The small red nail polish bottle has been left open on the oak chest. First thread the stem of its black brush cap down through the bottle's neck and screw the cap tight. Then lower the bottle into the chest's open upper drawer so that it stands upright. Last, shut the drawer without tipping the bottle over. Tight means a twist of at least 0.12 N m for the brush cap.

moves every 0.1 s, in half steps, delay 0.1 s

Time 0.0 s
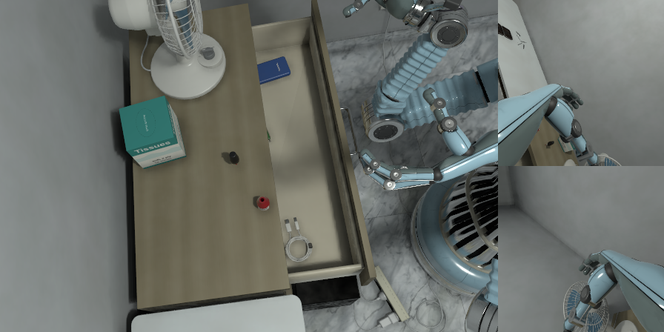C568 R521676409412485456460475588108t516523626i525655627m507655627r489656622l472656603e554764378 L540666326434484573575479563108t516477626i525345627m507345627r489344622l472344603e579698256

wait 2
Rr500488503l500497502
Rr499453501l502470515
Ri501500500r500421478l507429508
Rr501425450l509413473
Rr501457452l504440449
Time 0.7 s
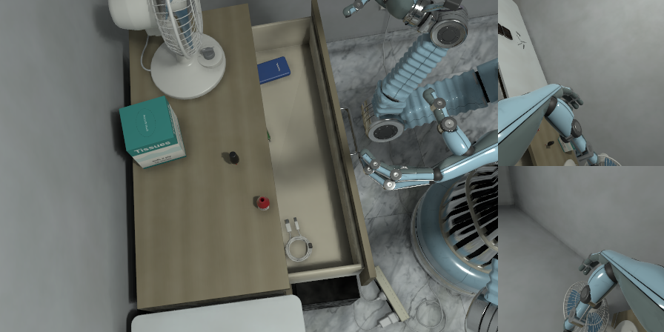C568 R521676409412485456460475588108t516523626i525655627m507655627r488590613l477603618e554764378 L540666326434484573575479563108t516477626i525345627m507345627r489344622l472344603e579698256

Rr501487476l502477457
Rr501498492l501497481
Rl502500497
Ri500499500m500499500r501499496l501500494
R491508491507492499500t500508501i500488500m500488500l501500495
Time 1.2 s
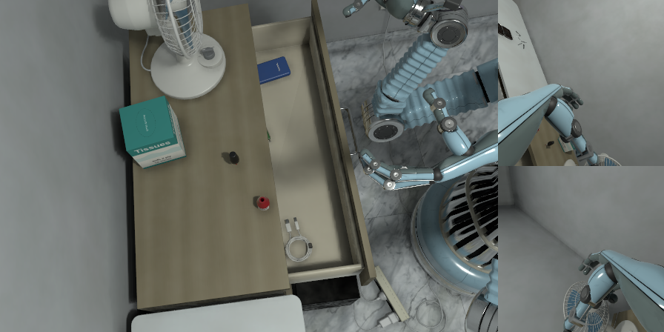C568 R521676409412485456460475588108t516523626i526655627m507655627r490564574l479561568e554764378 L540666326434484573575479563108t516477626i525345627m507345627r489344622l472344603e579698256

R475524478518478495500t500512500
R461536469526466492500t500511500i500488500m500488500
R456542462532458493500t500511500i500488500m500488500 L502498501
R454544457535456492500t500509501i500488500m500488500
R452546456534456489500i500488500m500488500
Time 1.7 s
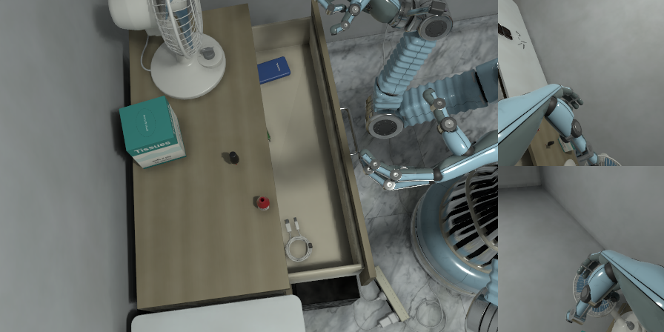C568 R513686399427502431436460566083t516537627i526637627m506637627r491563572l479561563e556771384 L540666326434484573575479563108t516477626i525345627m507345627r489344622l472344603e579698256

R450546455535454490500i500488500m500488500
R450546455535454492500t500505498i500495500m500495500
R450546455533456491500t500506500i500495500m500495500
R449544452534456489500t500511500
R448544450535456490500t500502500i500499500m500499500e489474528
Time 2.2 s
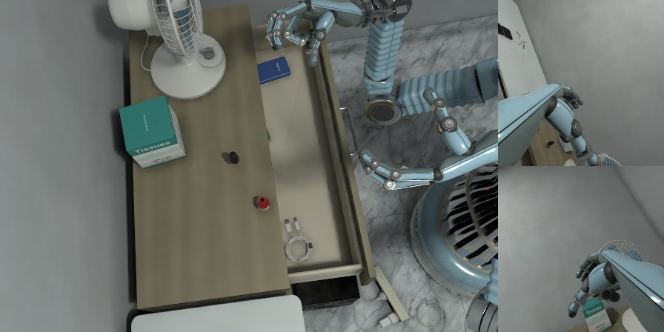C568 R500700385463534413414453518062t516546628i526624627m506624627r491563572l479561563e559775395 L540666326434484573575479563108t516477626i525345627m507345627r489344622l472344603e579698256

R446544449535456492500t500504500i500496500m500496500r500500498l501500498e484464521
R447546447535456492500t500505500i500499500m500499500r500501500l501500500e482456520
R447546447535456490500t500505500e479444517
R448546445535456490500t500505500
R447546443535458492500t500503500i500498500m500498500r499500499l501500499
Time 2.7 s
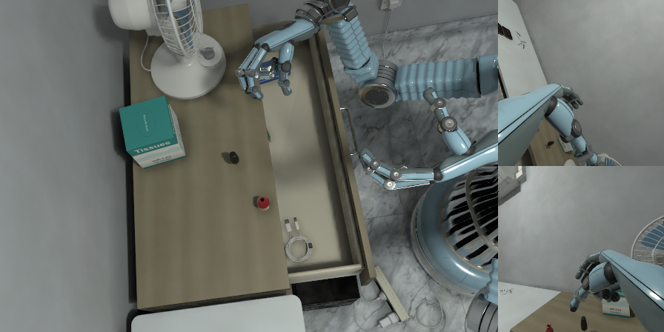C568 R489713372501561421413462470052t516553628i526621627m506622627r491563571l480561563e554764402 L540666326434484573575479563108t516477626i525345627m507345627r489344622l472344603e579698256

R446550444539462496500t500507500i499495500m500495499r499499496l501500496
R444556445545468503500t500501500i500501500m500501500r499500500l501500500
R447558453546478515500
R449558463546490525500l501500502
R454554475541500530500r500500501
